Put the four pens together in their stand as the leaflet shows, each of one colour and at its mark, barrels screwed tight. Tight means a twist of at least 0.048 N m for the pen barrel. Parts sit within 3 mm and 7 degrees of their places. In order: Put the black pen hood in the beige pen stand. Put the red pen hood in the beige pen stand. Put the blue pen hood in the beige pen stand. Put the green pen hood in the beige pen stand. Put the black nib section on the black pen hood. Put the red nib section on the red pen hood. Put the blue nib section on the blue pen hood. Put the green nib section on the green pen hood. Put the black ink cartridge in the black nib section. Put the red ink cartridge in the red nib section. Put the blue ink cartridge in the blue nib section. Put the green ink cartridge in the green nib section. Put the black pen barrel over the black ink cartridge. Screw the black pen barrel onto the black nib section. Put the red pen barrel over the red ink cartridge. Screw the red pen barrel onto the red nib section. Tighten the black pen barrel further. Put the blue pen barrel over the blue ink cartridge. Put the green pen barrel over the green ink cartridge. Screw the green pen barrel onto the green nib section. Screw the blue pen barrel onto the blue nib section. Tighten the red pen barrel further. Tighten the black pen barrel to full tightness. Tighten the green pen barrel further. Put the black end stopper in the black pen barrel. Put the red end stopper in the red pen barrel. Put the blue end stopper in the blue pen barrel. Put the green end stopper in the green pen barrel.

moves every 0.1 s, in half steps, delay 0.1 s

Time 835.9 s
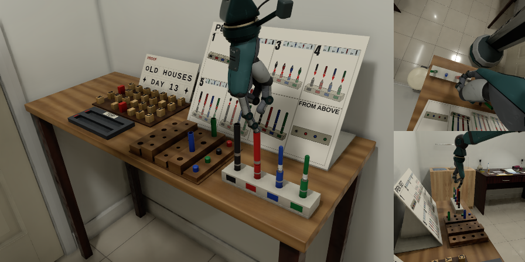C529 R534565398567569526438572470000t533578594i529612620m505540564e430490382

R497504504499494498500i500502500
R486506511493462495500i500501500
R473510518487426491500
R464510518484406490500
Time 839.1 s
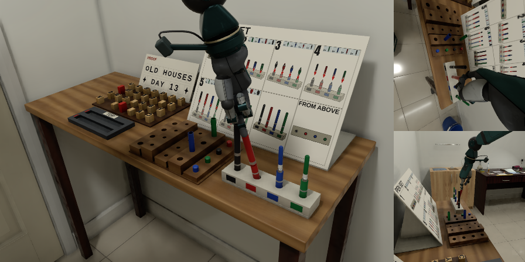C529 R516568376517580443530551580000t533578594i527610621m505540564e420478376

hold
Ri506502499
Ri506501499
R498518474i506503499
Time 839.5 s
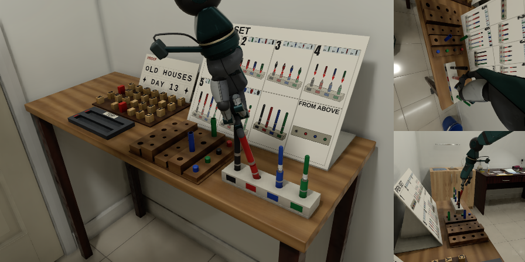C529 R516568376518580443531551580000t533578594i527609621m505540564e419478376

Ri506503499
hold
Ri506502499
hold
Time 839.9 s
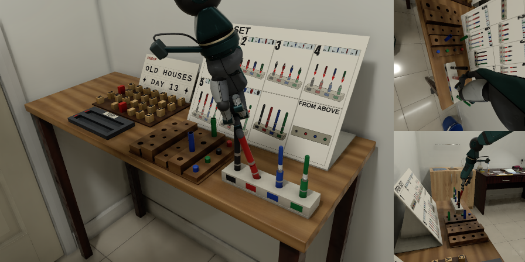C529 R516569376517580443531551580000t533578594i529609621m505540564e419478376

hold
hold
hold
hold
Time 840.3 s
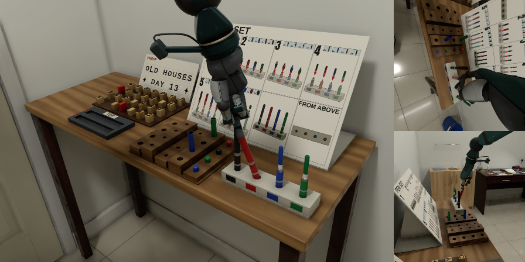C529 R516569376517580443531551580000t533578594i529608621m505540564e419478376

Ri504503499
hold
hold
hold
Ri504504499
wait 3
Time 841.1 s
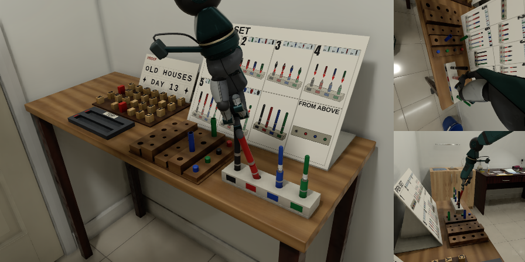C529 R516568376517580443531551580000t533578594i529609622m505540564e419478376

Ri504505498
hold
hold
Ri505506497
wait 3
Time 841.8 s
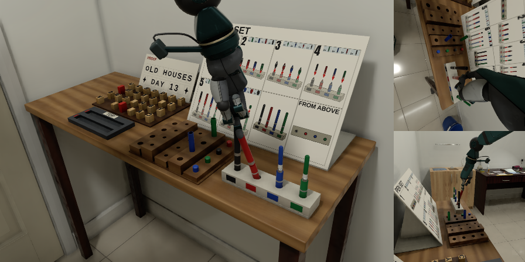C529 R516568376517580443531551580000t533578594i529610622m505540564e419478376

hold
hold
hold
Ri504504498
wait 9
Ri505503499
hold
hold
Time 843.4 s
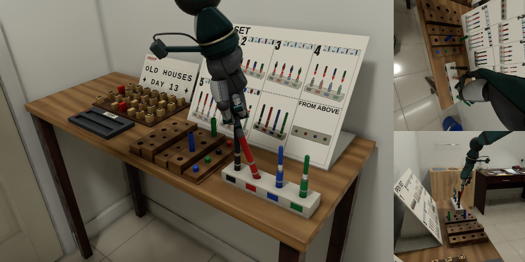C529 R516568376517580443531551580000t533578594i529610621m505540564e419478376

R498518474500502504500
R498518474500506504500
R496520473502510504500
R496520473502510504500
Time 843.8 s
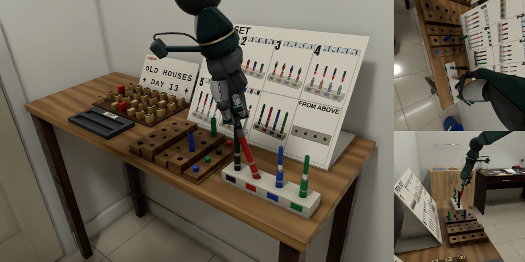C529 R515568376516580443532550580000t533578594i529610622m505540564e420478376

R494520474502510504500
R497520475502508504500
R497520475502508504500
R496520473502510504500i504504498
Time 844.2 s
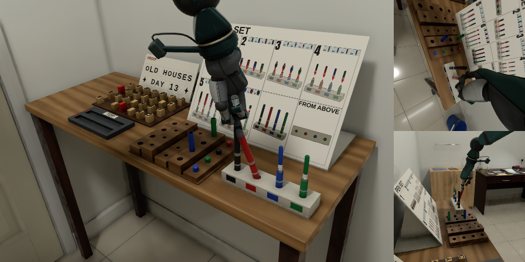C529 R514569376512582444538548579000t533578594i529610622m505540564e419478375

R496520473502510504500
R496518473500510504500
R498520474501508506500
R497518475500508504500
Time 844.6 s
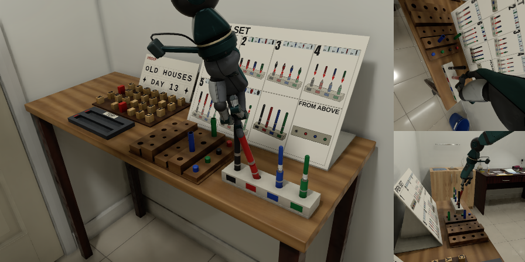C529 R514569376508583445543547577000t533578594i529611621m505540564e419477375

R497520475500506504500
Ri504502499
hold
hold
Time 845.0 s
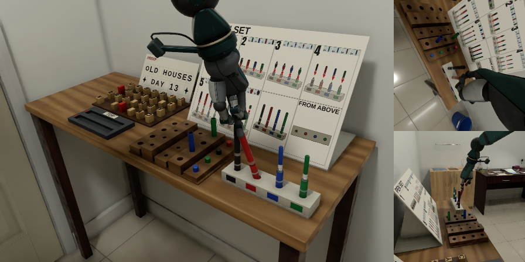C529 R513569376506584446546546576000t533578594i529610621m505540564e419477375

Ri503502499
hold
hold
hold
Ri503502500
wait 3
Ri504503498
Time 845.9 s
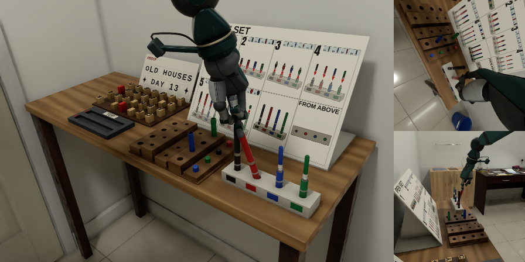C529 R513569376506584446546546576000t533578594i529610622m505540564e419477375

Ri504504498
Ri504503498
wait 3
Ri503501500
hold
hold
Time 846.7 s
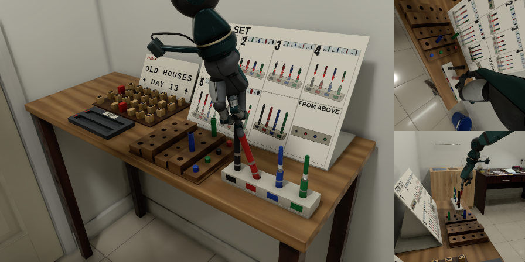C529 R513569376506584446546546576000t533578594i529610621m505540564e419477375

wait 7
Ri504502499
hold
hold
hold
hold
hold
R496520473500504504500
R493520472500508504500
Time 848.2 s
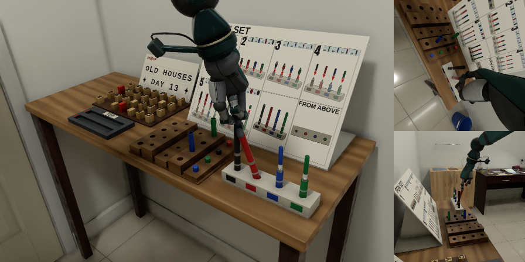C529 R513569376506584446547546576000t533578594i529610621m505540564e419477375

R493522472503512505500
R493522472503514505500
R492522475503514505500
R494522474503514505500
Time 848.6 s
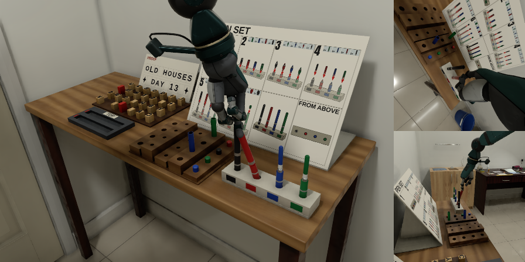C529 R512570376501585448553543573000t533578594i529610621m505540564e418477375

R494522474503514505500
R492522475503514505500i503501500
R492522475503514505500
R492520475503514505500
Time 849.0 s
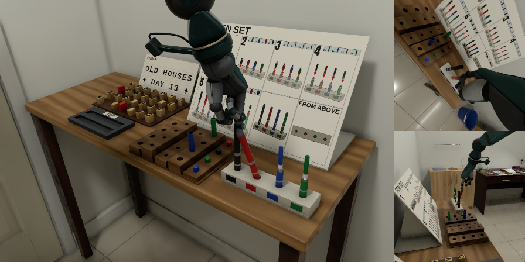C529 R511570377497587451560541569000t533578594i529610621m505540564e418476375

R494520474504514507500
R495520476504514507500i503501500
hold
hold
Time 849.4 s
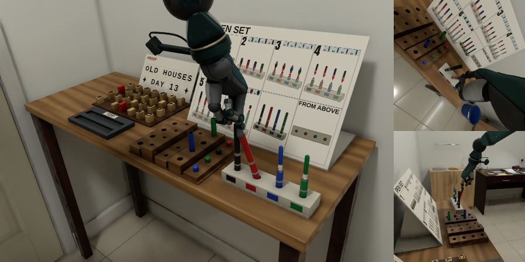C529 R510570377492589455566539564000t533578594i529611621m505540564e417476375

Ri503502500
hold
R497518475499502507500i502502499
R493520477501510506500i502500500
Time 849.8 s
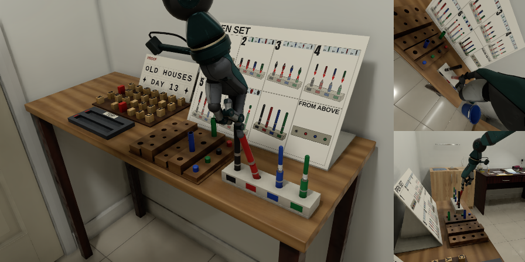C529 R509570377492589455567539564000t533578594i529612622m505540564e417476375

R488524479504518505500i502500499
R486524480504522505500i502499500
R487522482505522506500
R487524482505524506500i502499500
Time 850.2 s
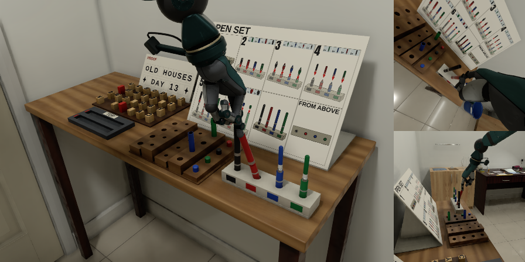C529 R507571378487591461575535556000t533578594i529613620m505540564e416474374

R487524482507524505500
R487524482507524505500i502498500
R489524483506522508500i501495501
R488524484506522508500
